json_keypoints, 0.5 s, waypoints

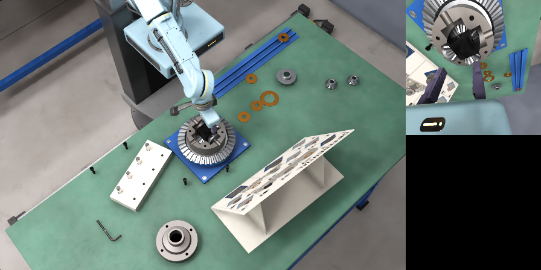R 545 -213 159, 1 8 -100, -97 23 1, 53. Base. Camera 1175 -712 1453, -39 30 -87, 66 75 -4
{"arm": {"points": [543.8, -222.0, 278.7, 580.0, -220.9, 158.7, 509.3, -204.2, 159.5]}, "base": [0.0, 0.0, 0.000]}

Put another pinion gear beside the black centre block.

{"arm": {"points": [585.1, -133.2, 281.4, 601.8, -162.2, 160.4, 550.4, -109.5, 163.1]}, "base": [0.0, 0.1, 0.000]}
